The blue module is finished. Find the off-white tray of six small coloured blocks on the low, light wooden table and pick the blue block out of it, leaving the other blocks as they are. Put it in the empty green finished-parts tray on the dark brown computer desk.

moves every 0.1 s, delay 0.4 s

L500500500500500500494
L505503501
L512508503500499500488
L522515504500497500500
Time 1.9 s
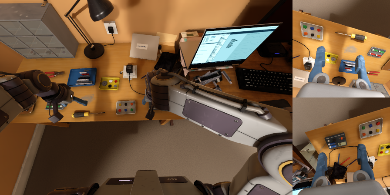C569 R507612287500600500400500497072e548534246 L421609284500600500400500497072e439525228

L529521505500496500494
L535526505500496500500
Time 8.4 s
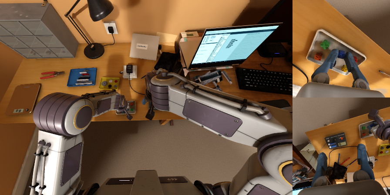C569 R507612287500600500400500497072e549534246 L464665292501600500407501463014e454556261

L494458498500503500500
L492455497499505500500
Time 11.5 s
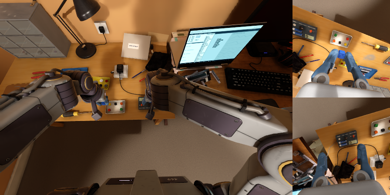C569 R510612287500600500400500498072e552534246 L454611286500600500401500489014e449526229

B496445500
B495443500
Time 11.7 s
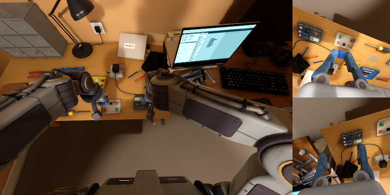C569 R514612287500600500400500498072e555534246 L457611286500600500401500489014e452525229

B495440500
B495437500
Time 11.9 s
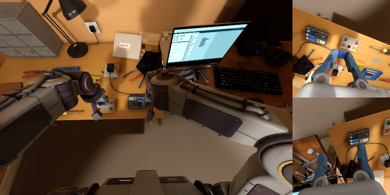C568 R516611284500600500400500497072e558533243 L460610282500600500401500488014e456524225

B495434500
B494432500
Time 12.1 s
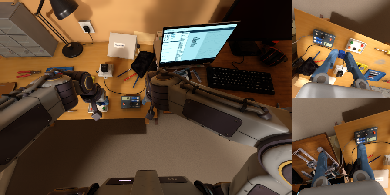C569 R514612286500600500400500498072e555534245 L458611285500600500401500489014e453525228

B494430500
B494428500
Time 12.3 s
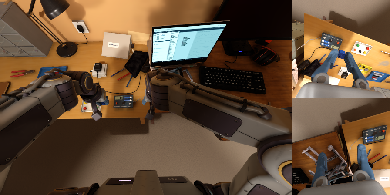C569 R514612285500600500400500500072e555534243 L458611285500600500400500491014e452525228

B494426500
B494424500
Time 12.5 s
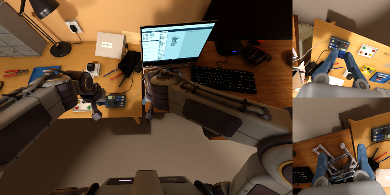C569 R511609289500600500400500498072e552531248 L454608288500600500401500489014e450522231

B494423500
B494422500
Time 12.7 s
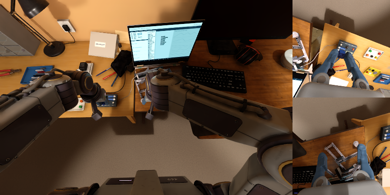C569 R516612288500600500400500499072e557533246 L460610287500600500400500490014e454525231

B494422500
B493421500
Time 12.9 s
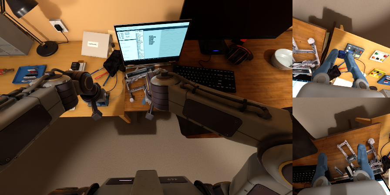C569 R516612288500600500400500498072e557534247 L459611287500600500401500489014e455525230

B493420500
B493419500
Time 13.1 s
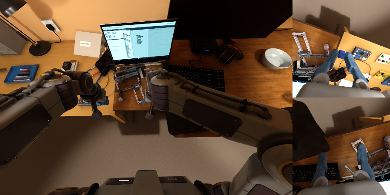C569 R517613289500600500400500499072e558535248 L461612289500600500401500490014e456526232

B494420500
B494420500
